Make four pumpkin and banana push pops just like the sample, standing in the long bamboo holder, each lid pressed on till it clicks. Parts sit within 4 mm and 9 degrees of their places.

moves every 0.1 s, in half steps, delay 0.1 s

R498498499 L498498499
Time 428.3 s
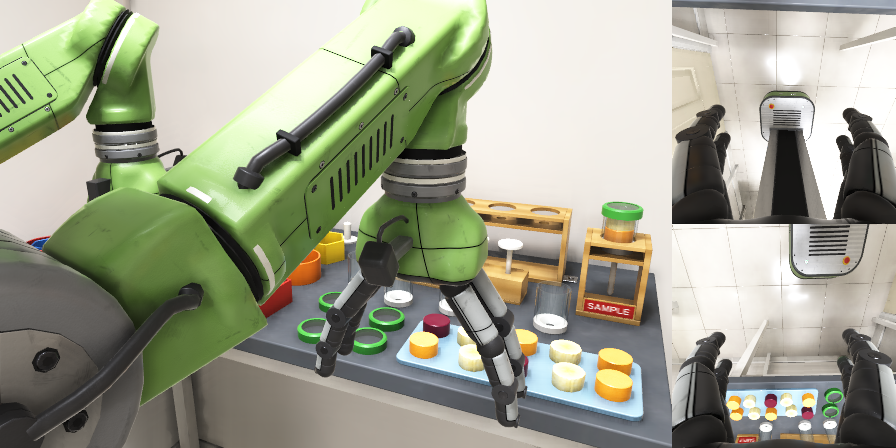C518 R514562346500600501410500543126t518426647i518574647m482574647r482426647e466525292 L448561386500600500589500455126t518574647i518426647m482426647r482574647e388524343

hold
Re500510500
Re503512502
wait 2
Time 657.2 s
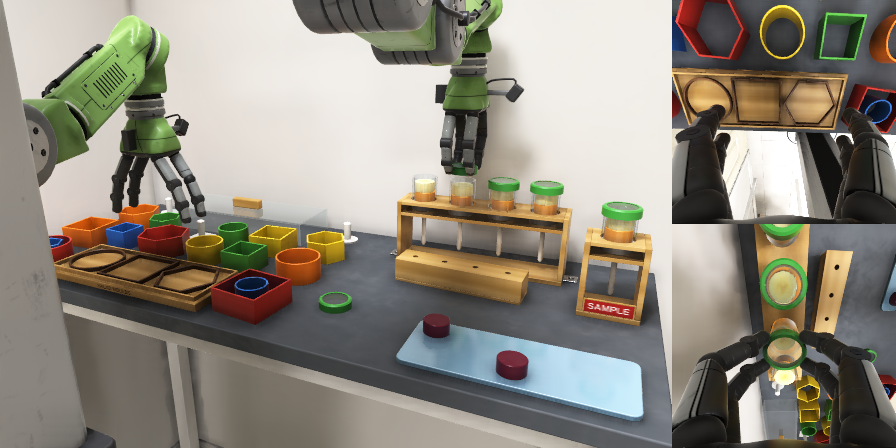C518 R555550484499600500457500410031t519477646i518525646m482526646r482475646e523493414 L425561469499600500589500455126t518574647i518426647m482426647r482574647e406524397

hold
hold
hold
R501502496t500516494i500477491m500475491r500525490
R502504494501500498500t500522491i500468486m500467486r500533485
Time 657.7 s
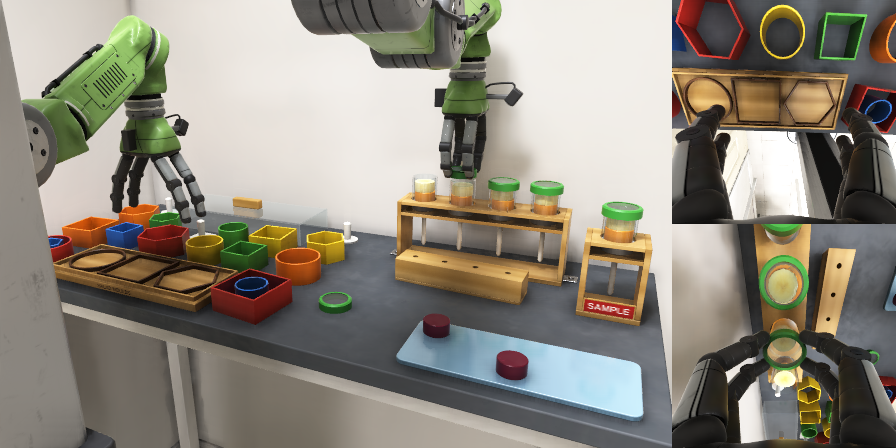C518 R555551484499600501457500410031t519477646i518525646m482526646r482475646e523494414 L425561469499600500589500455126t518574647i518426647m482426647r482574647e406523398

R502506494m500466485r500534484
R501506496t499522491
R500508497
R500506497
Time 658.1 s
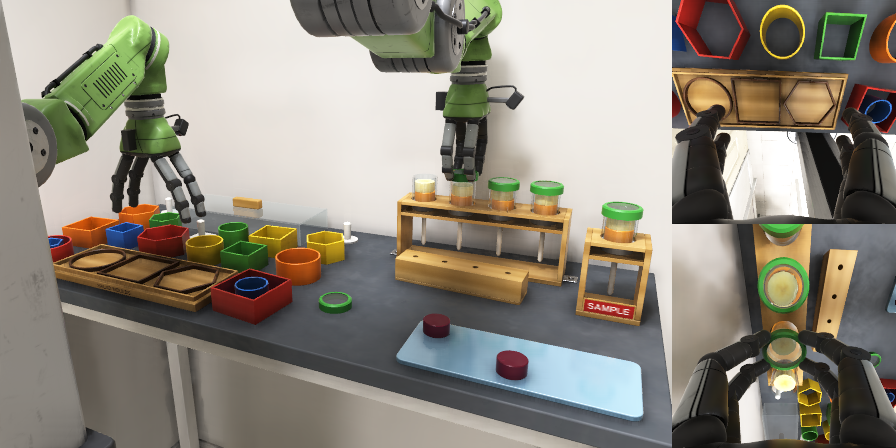C518 R555553484500600501457501410029t520478646i518524645m482525646r482476646e523495413 L425561469499600500589500455126t518574647i518426647m482426647r482574647e406523397

R500504497
R500504497
R500504497
R500506497
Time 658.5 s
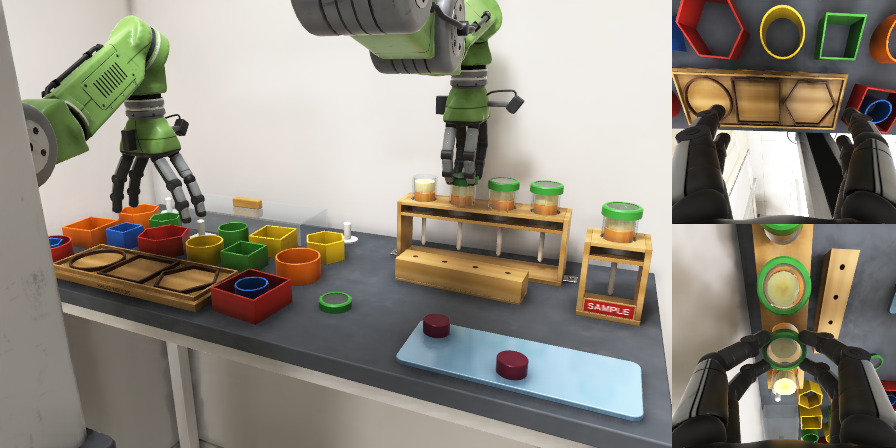C518 R556555484500600501457501410029t519478646i518524645m482525646r482476646e523496413 L425561469499600500589500455126t518574647i518426647m482426647r482574647e406523398

R500506497
R498508496
R498510496
R501512496
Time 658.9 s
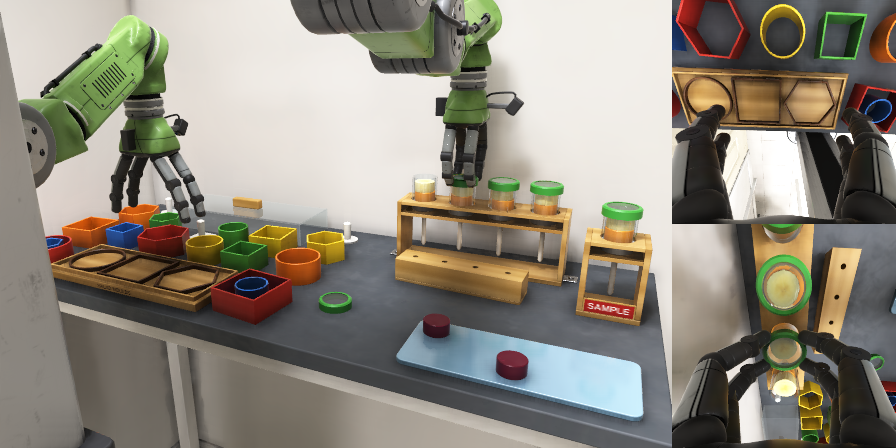C518 R556555484500600501457501410029t519479646i518524645m482525646r482476645e523496413 L425561469500600500589500455126t518574647i518426647m482426647r482574647e406523398

R501514496
R501516496
hold
hold
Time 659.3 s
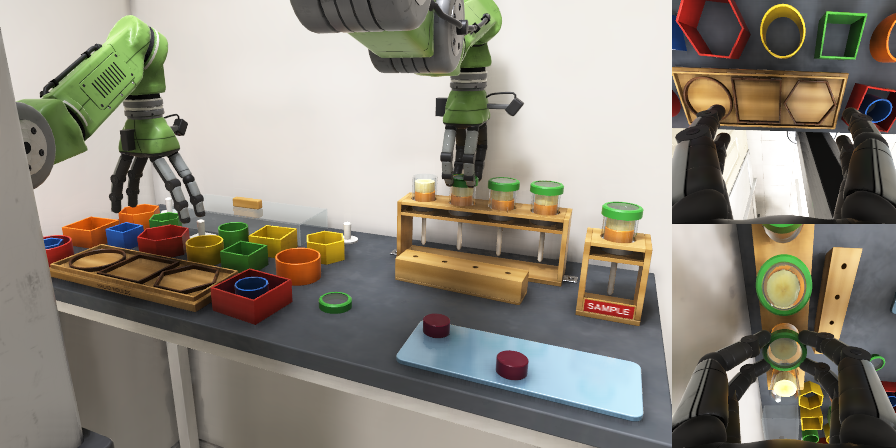C518 R556555484500600502457501410029t519479646i518524645m482525646r482476645e523496414 L425561469500600500589500455126t518574647i518426647m482426647r482574647e406524398

R499512494
R499506494
R499504494
R501500496
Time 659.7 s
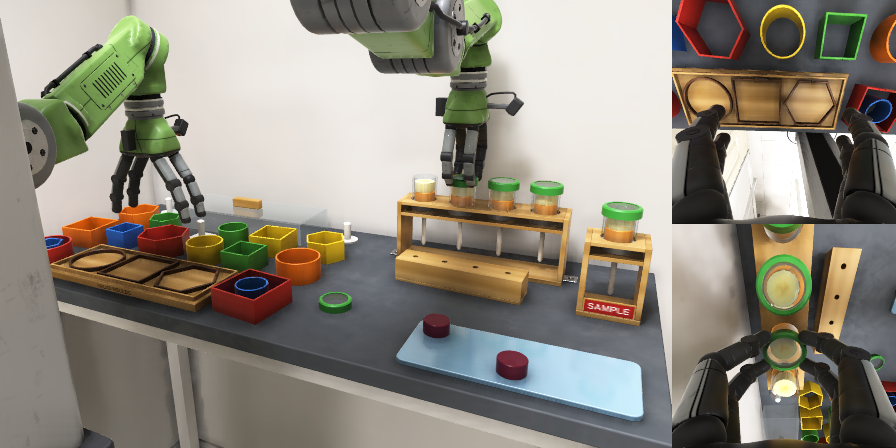C518 R556555484500600501457501410029t519479646i518524645m482525646r482476645e523496413 L425561469500600500589500455126t518574647i518426647m482426647r482574647e406524398

R499498494
R499494494
hold
hold
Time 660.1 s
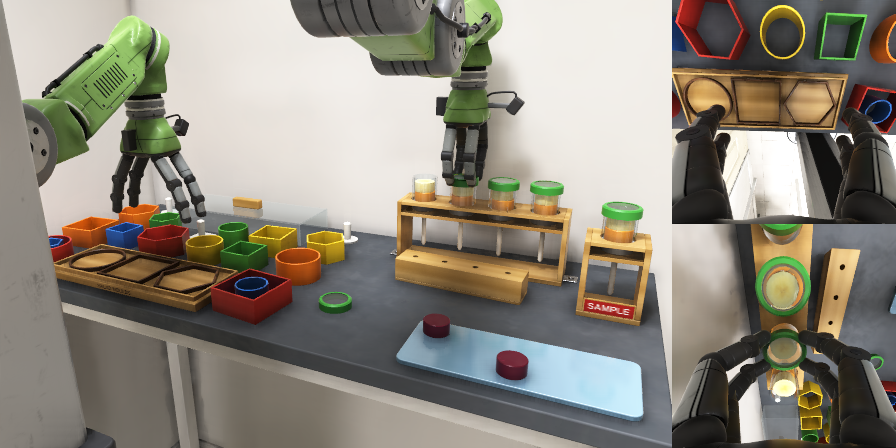C518 R556555484500600501457501410029t519479646i518524645m482525646r482476645e523496413 L425561469499600500589500455126t518574647i518426647m482426647r482574647e406524398

hold
R498496499
R498494499
R498494496
R498494496
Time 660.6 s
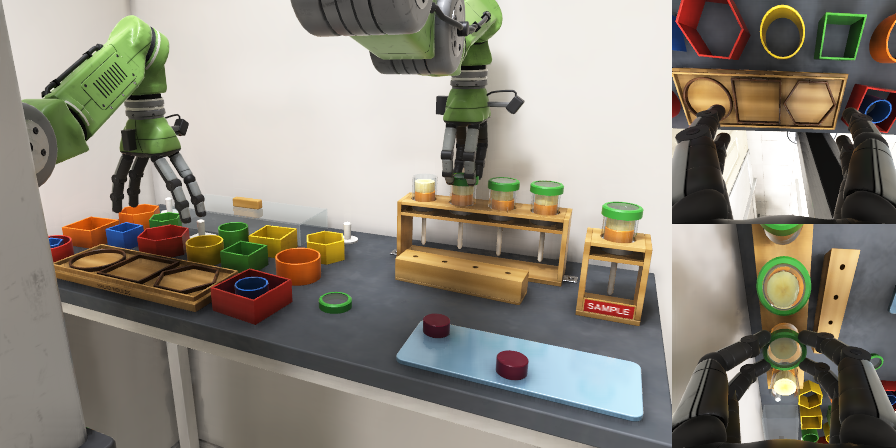C518 R556554484500600501457501410029t519479646i518524645m482525646r482476645e523496413 L425561469499600500589500455126t518574647i518426647m482426647r482574647e406523397

hold
hold
R500498497
R500502497
hold
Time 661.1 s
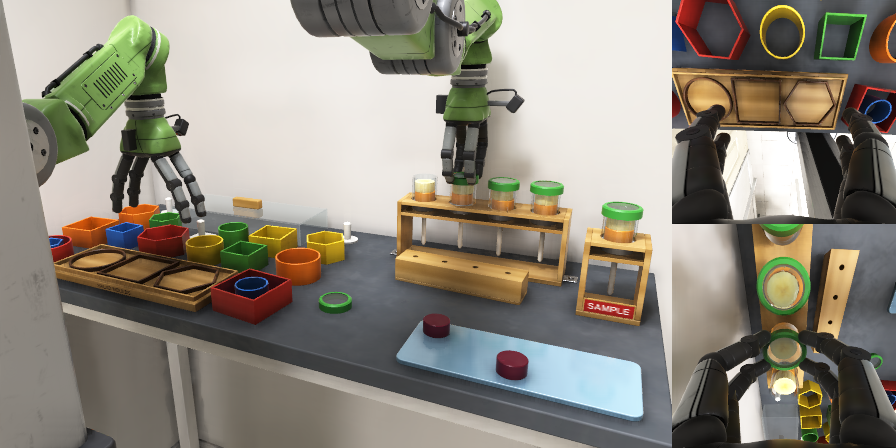C518 R556554484500600501457501410029t519479646i518524645m482525646r482476645e523496413 L425561469499600500589500455126t518574647i518426647m482426647r482574647e406523397

R498502496
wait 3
Rt499511496i501483494m501482494r501518494
Rt500501500i500499500m500499500r500501500
Rt500499500i500501500m500501500r500499500
Rt500499500i500501500m500501500r500499500
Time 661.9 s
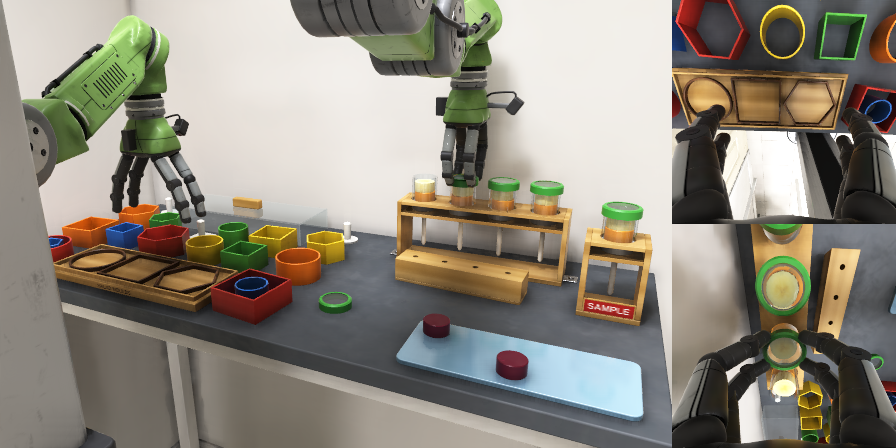C518 R556555484500600501457501410032t519477646i518525646m482527646r482475646e523496413 L425561469499600500589500455126t518574647i518426647m482426647r482574647e406523397

Rt500498500i500501500m500501500r500499500
Rt500498500i500502500m500502500r500498500
Rt499491500i500508500m500507500r500493500
R500500497t499489500i500509500m500509500r500491500
Rt499493500i500506500m500506500r500494500
Rm500501500r500498500
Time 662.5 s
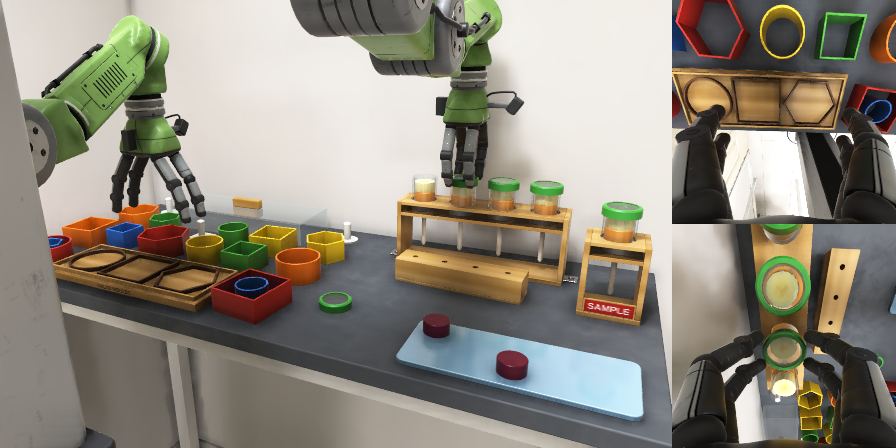C518 R556555484500600501457501410047t519468646i518532646m482533646r482468646e523496413 L425561469499600500589500455126t518574647i518426647m482426647r482574647e406523397

Ri500500501
hold
hold
R498488496
R497478495r500500501
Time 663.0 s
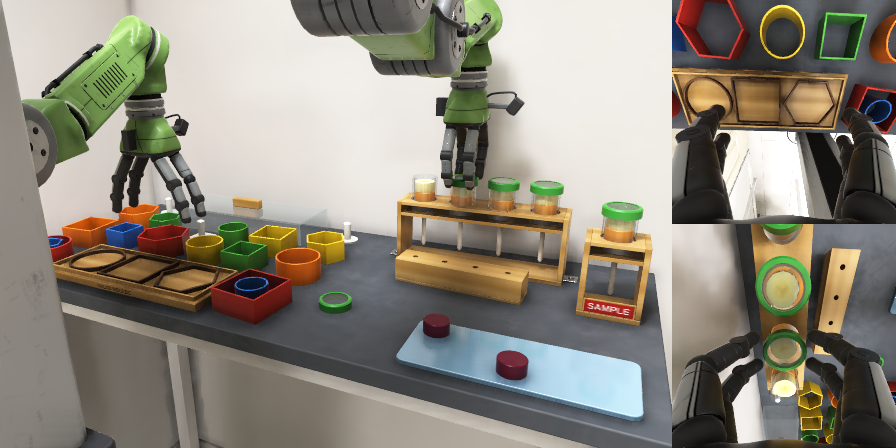C518 R556555483500600501457501410052t518466646i518534647m482534646r482466646e523496413 L425561469499600500589500455126t518574647i518426647m482426647r482574647e406523398

R489470489
R478466480
R460478461
R442496444
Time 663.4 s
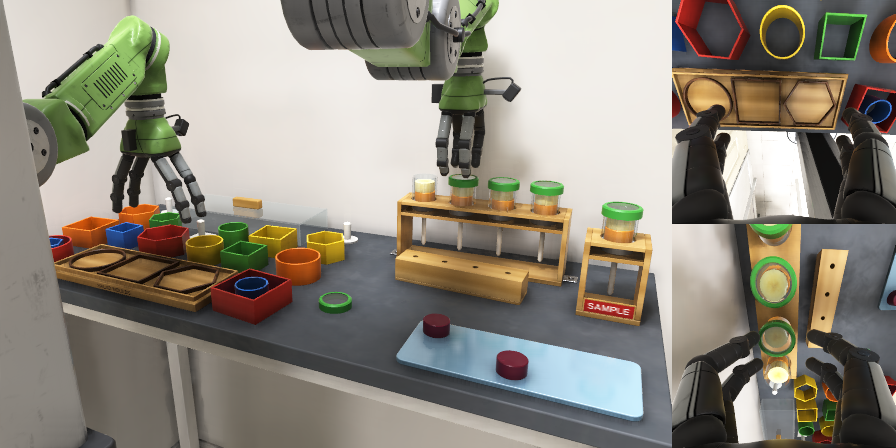C518 R552549481500600502457502410052t518466646i518534647m482534646r482466647e521497411 L425561469499600500589500455126t518574647i518426647m482426647r482574647e406523397

R428510436
R421520435
R420530440
R424538445
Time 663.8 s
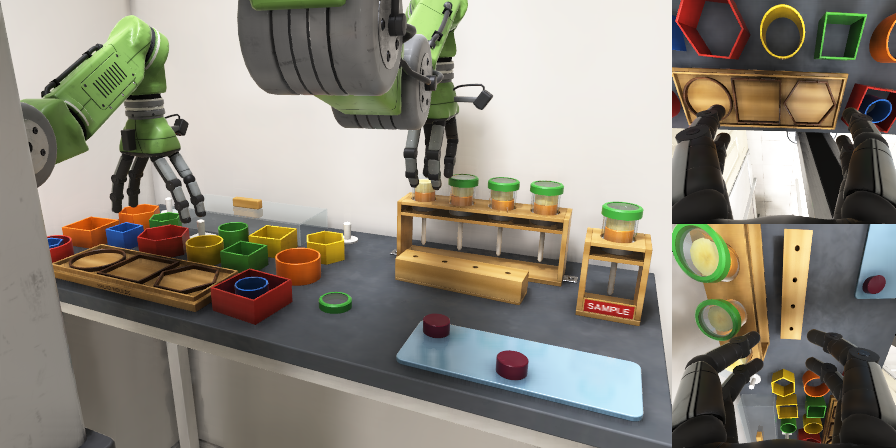C518 R537552467500600502457502410052t518466646i518534647m482534646r482466647e512509399 L425561469500600500589500455126t518574647i518426647m482426647r482574647e406523398

R423546449
R424554451
R427554450
R429554452
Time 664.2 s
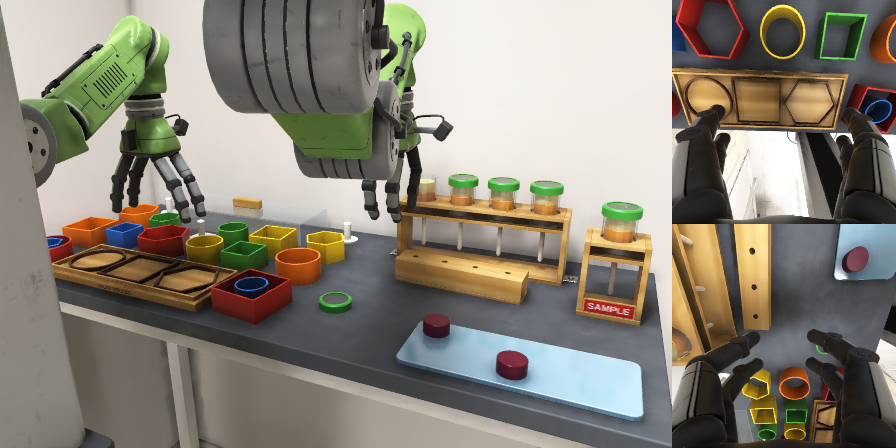C518 R520562456500600502457502410052t518466646i518534647m482534646r482466647e503519386 L425561469499600500589500455126t518574647i518426647m482426647r482574647e406523398

R431552451
R433552450498500503500
R436556455
R446558465
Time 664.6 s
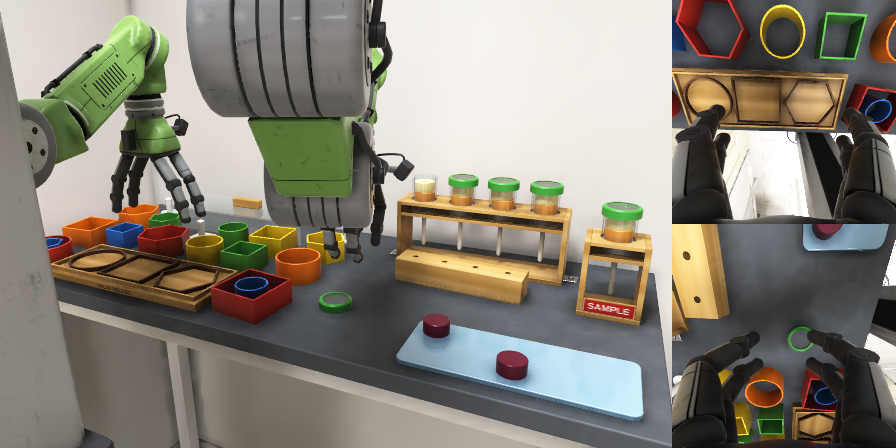C518 R505574446500600501457501410052t518466646i518534647m482534646r482466647e496528373 L425561469500600500589500455126t518574647i518426647m482426647r482574647e406523398

R466556478
R483552489
R494538495
R500524497
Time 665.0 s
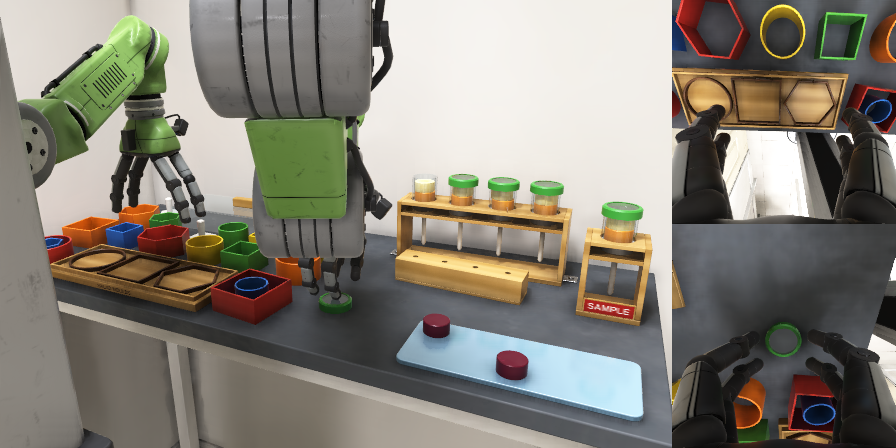C518 R498586442499600500457500410052t518466646i518534647m482534646r482466647e494533367 L425561469500600500589500455126t518574647i518426647m482426647r482574647e406524398

hold
hold
R500498497
hold
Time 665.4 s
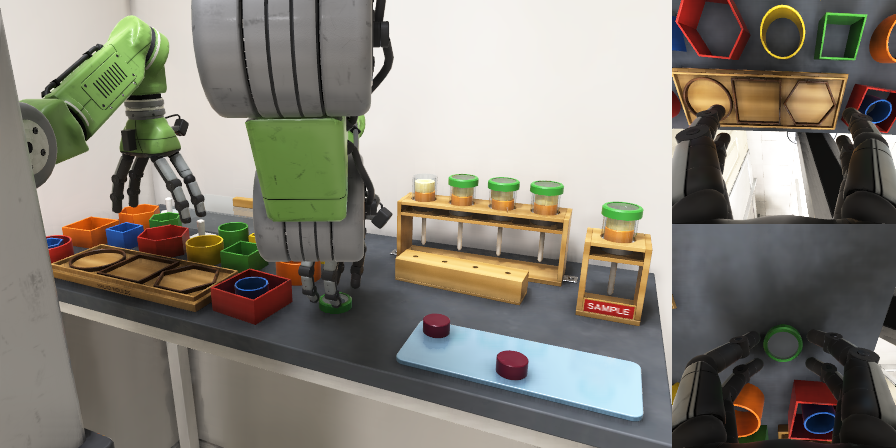C518 R498588442499600500457500410052t518466646i518534647m482534646r482466647e494533366 L425561469500600500589500455126t518574647i518426647m482426647r482574647e406524398

hold
hold
R501500498
hold
R501500498
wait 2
R500502500
R500504500
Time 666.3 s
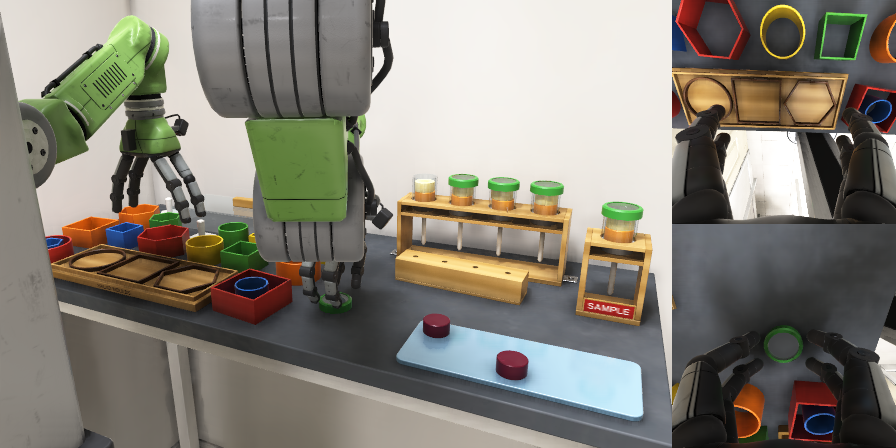C518 R499588442499600500457500410052t518466646i518534647m482534646r482466647e494533366 L425561469500600500589500455126t518574647i518426647m482426647r482574647e406524398

R498508499
R498510499
R498512499
R501512498
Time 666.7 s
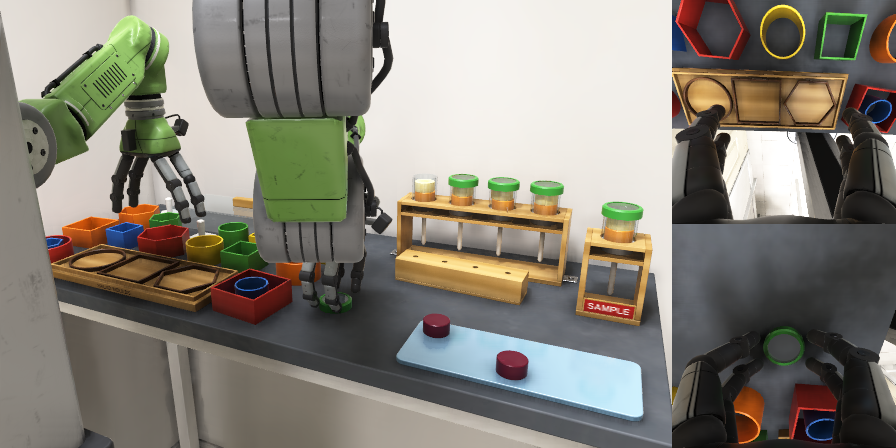C518 R498590442499600500457500410052t518466646i518534647m482534646r482466647e494534366 L425561469500600500589500455126t518574647i518426647m482426647r482574647e406524398

R501510498
R498506499
R498502499
hold
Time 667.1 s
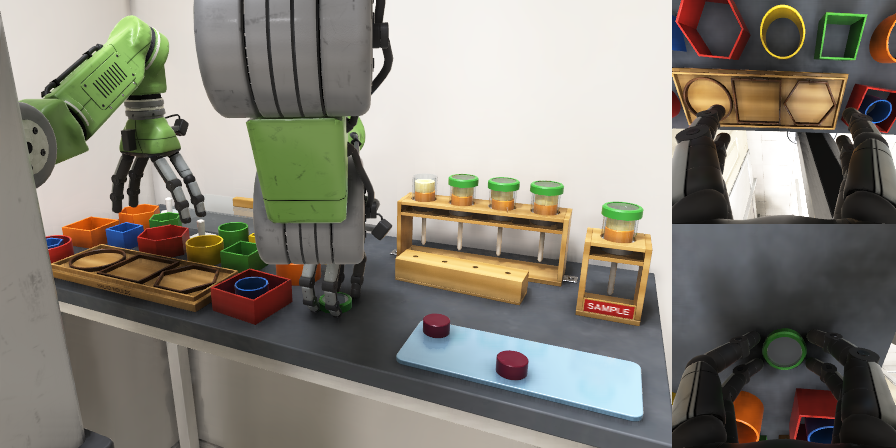C518 R498592443499600500457500410052t518466646i518534647m482534646r482466647e494534366 L425561469500600500589500455126t518574647i518426647m482426647r482574647e406524398

Rt500502501i500497500m500498501r500503500
Rt500504501i500495500m500495501r500505500
Rt500505500i500495500m500495500
Rt500506500i500494500m500495500r500506500
Rt500506500i500494500m500494500r500506500
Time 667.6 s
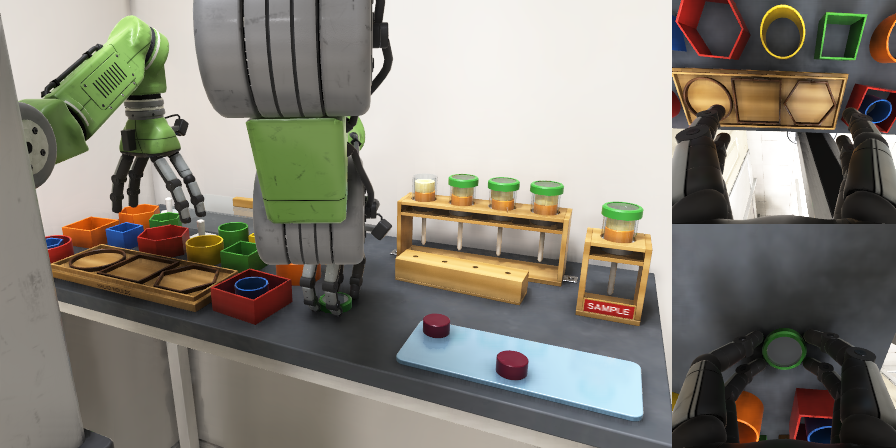C518 R498592443499600500457500410044t518470647i518530647m482530647r482470647e494534366 L425561469500600500589500455126t518574647i518426647m482426647r482574647e406524398

Rt500505500i500494500m500495500r500506500
Rt500506500i500494500m500495500r500506500
Rt500503499i500496499m500496499r500504499
Rt500507498i500489497m500489497r500511497
Rt500511496i500483494m500483494r500517494
Rt500512496i500482494m500482494r500517494
hold
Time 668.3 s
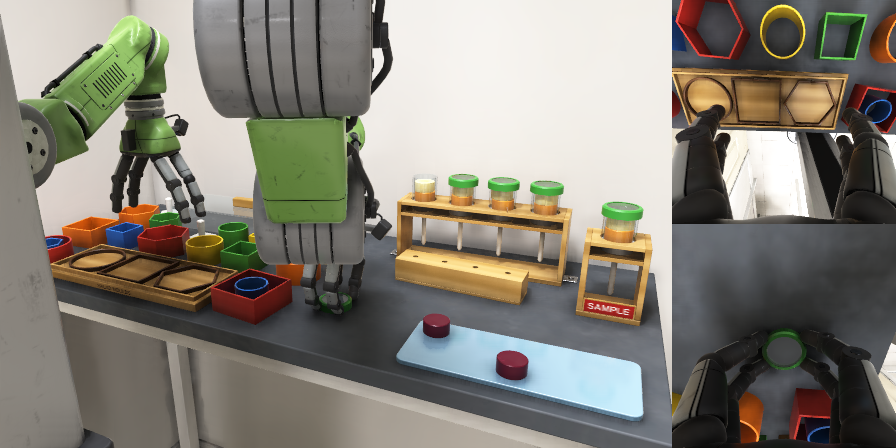C518 R498593443499600500457500410033t519476646i518525646m482525646r482475646e494534366 L425561469500600500589500455126t518574647i518426647m482426647r482574647e406524398

hold
R501492498
R501480498
R501466498
R500452500
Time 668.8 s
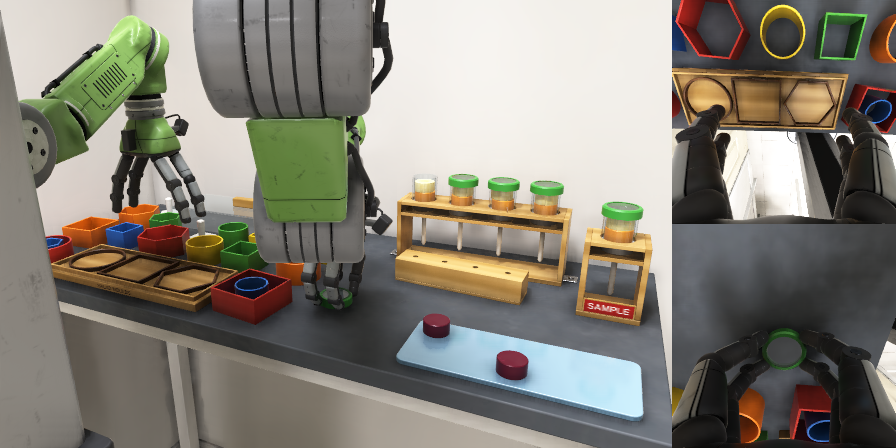C518 R498590443499600500457500410033t519476646i518525646m482525646r482475646e494534366 L425561469500600500589500455126t518574647i518426647m482426647r482574647e406524398

R505434504
R511420511
R525422527
R538430542
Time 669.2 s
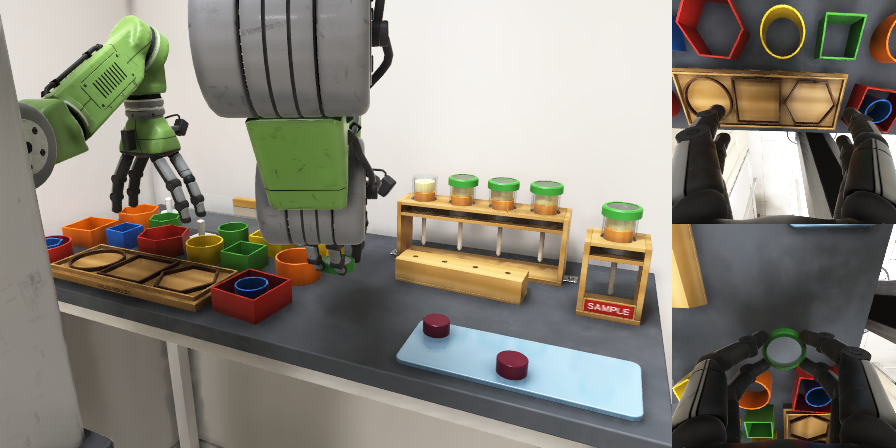C518 R500575445499600501457501410033t519476646i518525646m482525646r482475646e495530369 L425561469500600500589500455126t518574647i518426647m482426647r482574647e406524398

R549434554
R552438556
R552440556
R552440554
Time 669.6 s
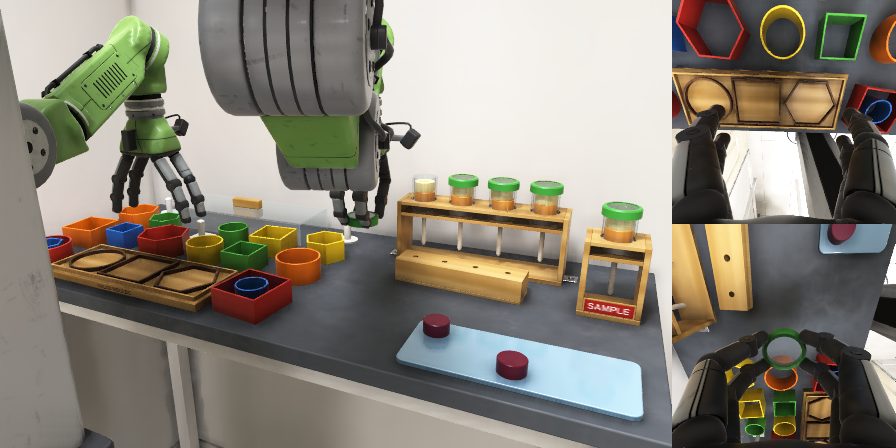C518 R511561457499600500457500410033t519476646i518525646m482525646r482475646e498522383 L425561469500600500589500455126t518574647i518426647m482426647r482574647e406524398

R555442553
R554444555
R557454560
R558464566
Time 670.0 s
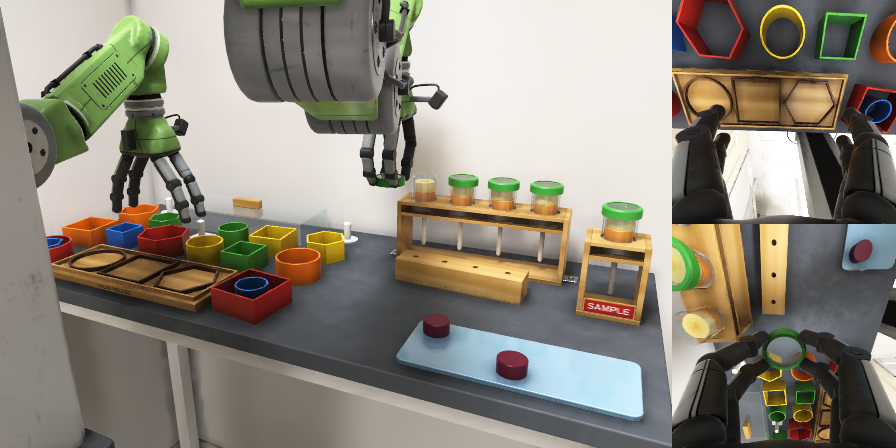C518 R523549470499600500457499410033t519476646i518525646m482525646r482475646e505510397 L425561469500600500589500455126t518574647i518426647m482426647r482574647e406524398

R556478572
R553488572
R547498563
R540506549
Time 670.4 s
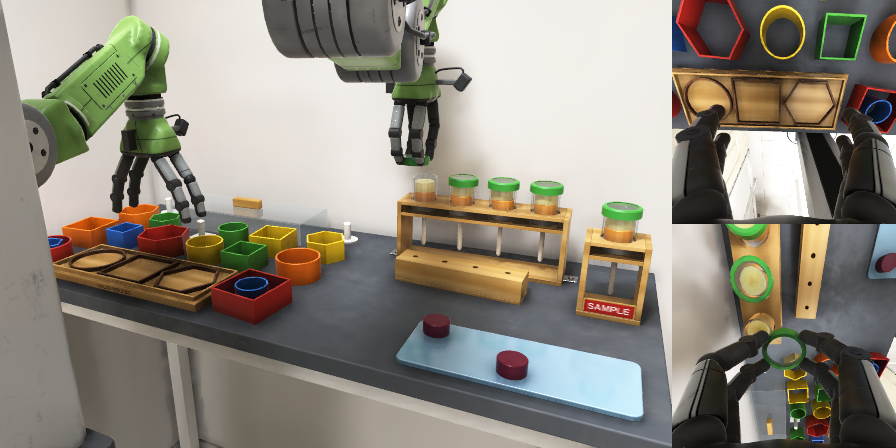C518 R535545486498600499457498410033t519476646i518525646m482525646r482475646e512498413 L425561469499600500589500455126t518574647i518426647m482426647r482574647e406524398

R525518530
R510528513
R503528502
R500518500
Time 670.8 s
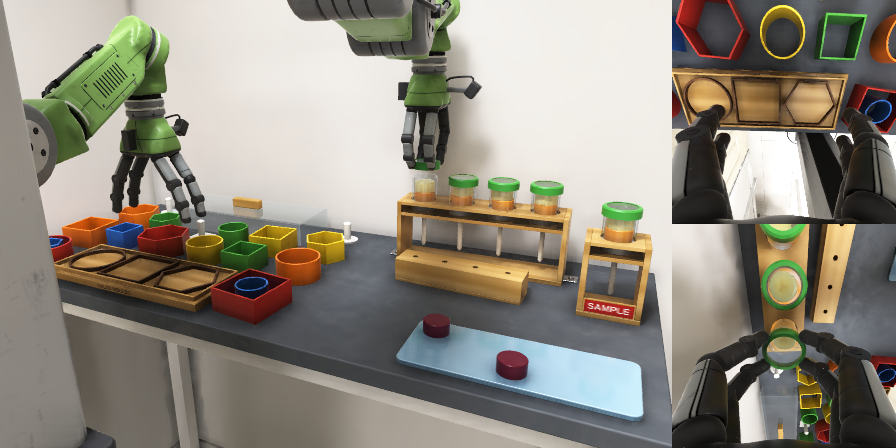C518 R540550492499600499457499410033t519476646i518525646m482525646r482475646e516491419 L425561469500600500589500455126t518574647i518426647m482426647r482574647e406524397

hold
R498502496
hold
hold
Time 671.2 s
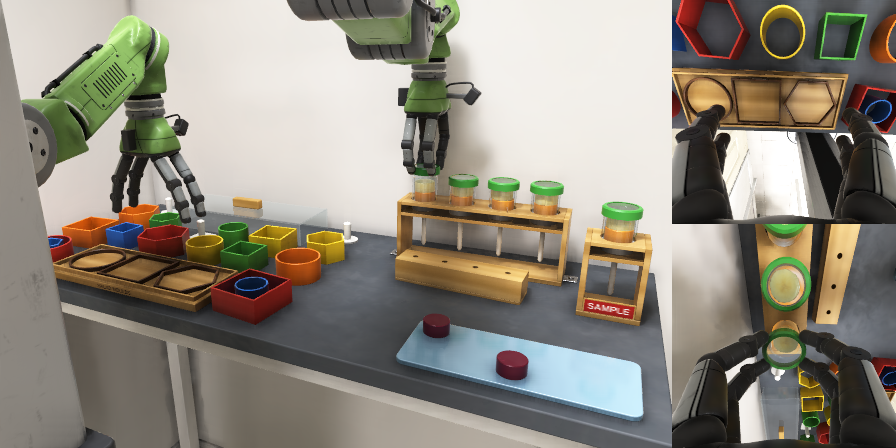C518 R540552492499600500457500410033t519476646i518525646m482525646r482475646e516492419 L425561469500600500589500455126t518574647i518426647m482426647r482574647e406523397

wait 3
R498498496
hold
hold
R498498493t499514495i501480493m501480493r501520493
R496502492501500498500t499522491i501469487m501469487r501531487
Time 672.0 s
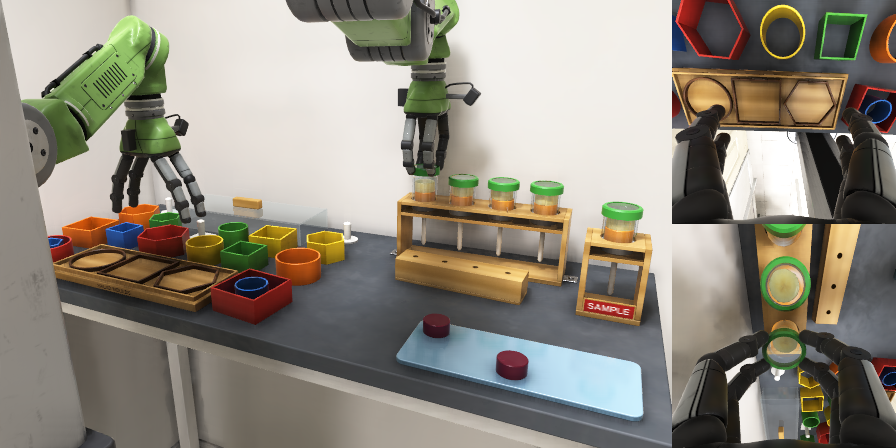C518 R540552492499600500457500410033t519476646i518525646m482525646r482475646e516492419 L425561469500600500589500455126t518574647i518426647m482426647r482574647e406523397

R498504493t499524490i501466485m501466485r501534485
R499504494i501466485m501466485
R499504494i501466485m501466485
R498506496i501467485m501466485
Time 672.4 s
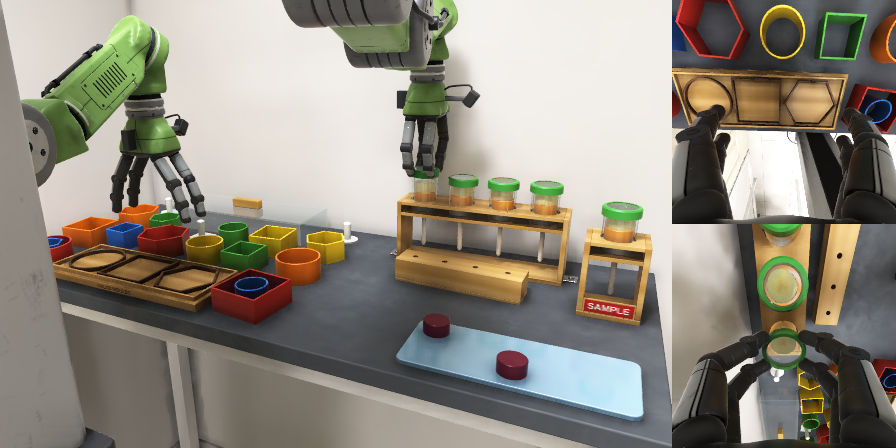C518 R540553491500600501457501410031t519477646i518524646m482524646r482476646e516494418 L425561469500600500589500455126t518574647i518426647m482426647r482574647e406523397

R500506497i501467485m501466485
R498508496
R499510494
R499512494
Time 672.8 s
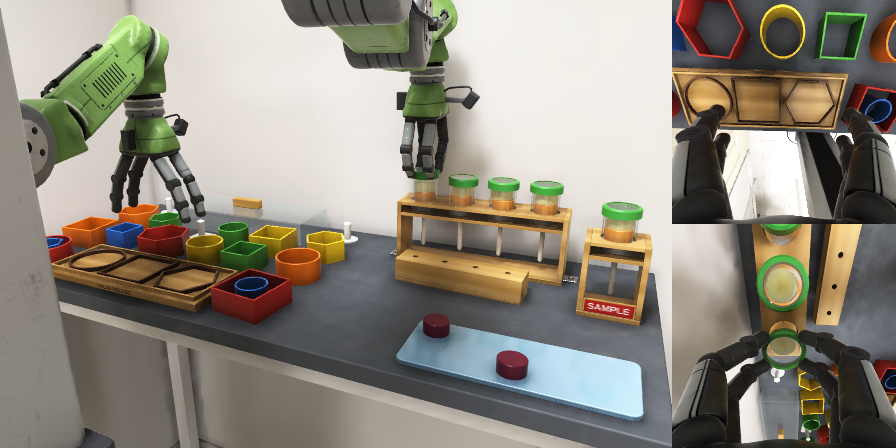C518 R540553491500600501457501410031t519477646i518524646m482524646r482476646e516494418 L425561469500600500589500455126t518574647i518426647m482426647r482574647e406523398

R499514494
R499518494
R499520494
R498522493
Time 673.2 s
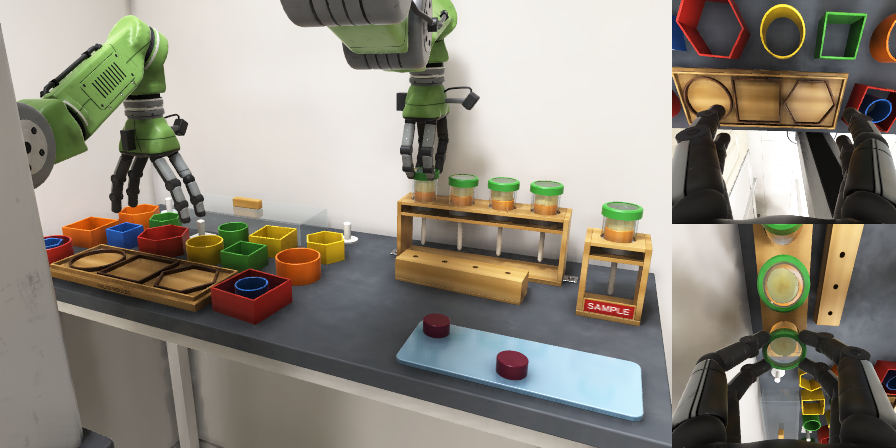C518 R540553492500600502457502410031t519478645i518524646m482524646r482477645e516495418 L425561469500600500589500455126t518574647i518426647m482426647r482574647e406523398

R498524493
R498526493
hold
hold
